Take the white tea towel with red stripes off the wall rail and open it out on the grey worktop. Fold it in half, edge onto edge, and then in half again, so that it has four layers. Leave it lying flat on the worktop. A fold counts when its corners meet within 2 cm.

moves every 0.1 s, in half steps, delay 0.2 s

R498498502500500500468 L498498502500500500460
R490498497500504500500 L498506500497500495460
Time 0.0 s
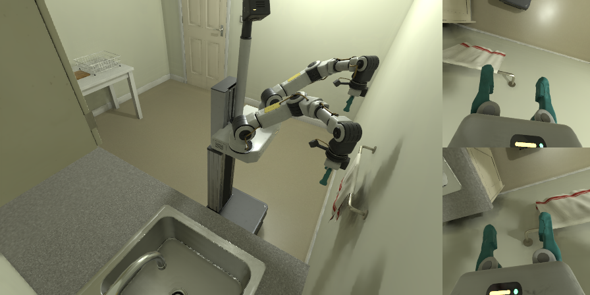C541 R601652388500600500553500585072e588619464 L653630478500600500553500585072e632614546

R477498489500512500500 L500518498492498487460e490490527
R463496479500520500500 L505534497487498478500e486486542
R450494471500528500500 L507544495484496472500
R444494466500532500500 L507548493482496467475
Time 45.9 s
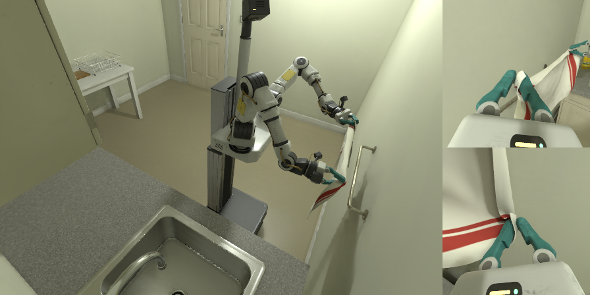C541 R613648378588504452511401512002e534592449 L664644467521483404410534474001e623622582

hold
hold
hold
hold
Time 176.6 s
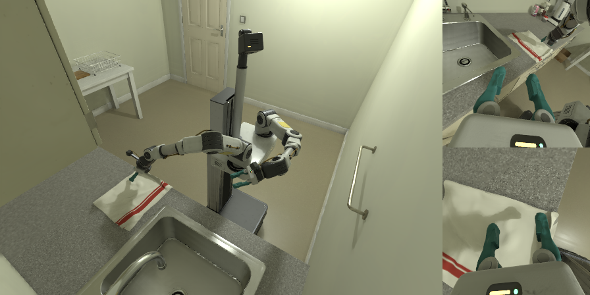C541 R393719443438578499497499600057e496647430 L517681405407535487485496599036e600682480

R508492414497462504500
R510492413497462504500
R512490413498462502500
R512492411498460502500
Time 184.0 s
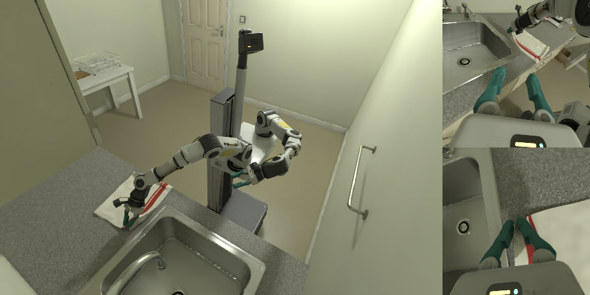C541 R406722375465575443415500553002e492651429 L517681405407535487485496599036e600682480

hold
hold
R495514503
R491530505
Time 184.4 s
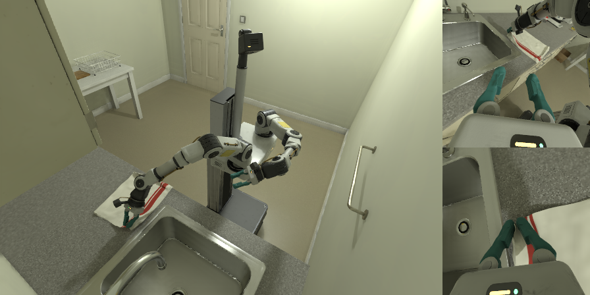C541 R406722375465574443415500553002e492651429 L517681405407535487485496599036e600682480

R491536507
R495528505
R499516506
hold
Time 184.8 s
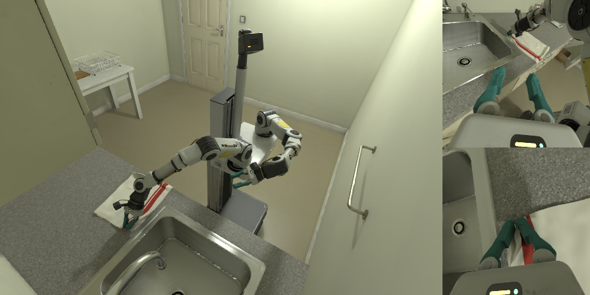C541 R404728376465575443415500553002e489655428 L517681405407535487485496599036e600682480

hold
hold
R500500500500500500514
hold
hold
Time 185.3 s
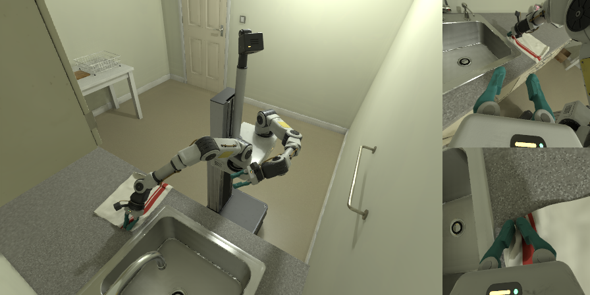C541 R404728376465574443415500553002e489655429 L517681405407535487485496599036e600682480

hold
hold
R508500497
R519498491
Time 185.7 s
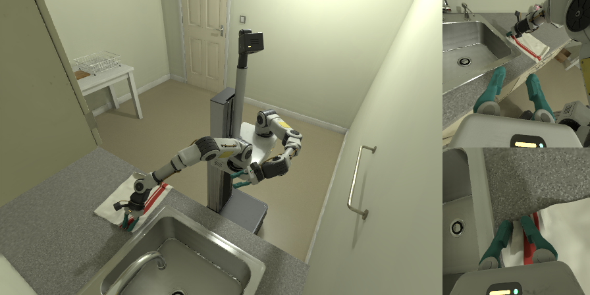C541 R404728376464574443415500553016e489655429 L517681405407535487485496599036e600682480

R530498484
R535496481
R535494481
R528494484
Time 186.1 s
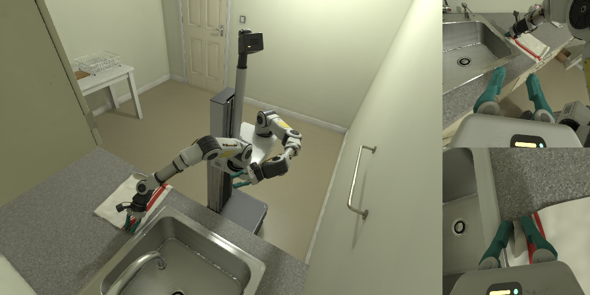C541 R409728373464574443415500553016e492652428 L517681405407535487485496599036e600682480

R523480491
R516456504
R514440528500504500500
R517436555500512500500 L501498504
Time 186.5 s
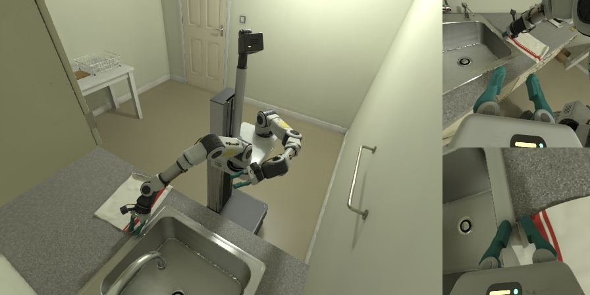C541 R413724371464574443415500553016e496649428 L517681405407535487485496599036e600682480

R518444577500516500500
R515454593500520500500
R510468586500518498500
R509478568500516498500
